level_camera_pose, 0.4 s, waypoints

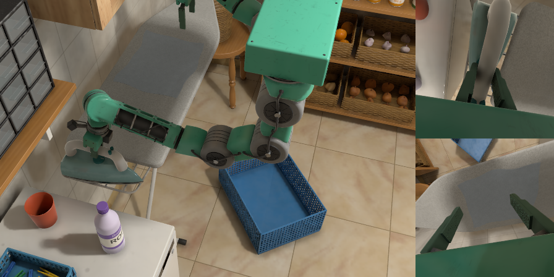R -82 1125 1606, 0 100 0, -29 0 -96, 104. L -371 1244 1017, -20 98 7, 29 0 96, 29. Base. Camera 2218, 0 76 65, 100 0 0
R479781651500600500471500404104 L407811504480598507529500596029 B500500500

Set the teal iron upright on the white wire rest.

L407811504480598507529500596055
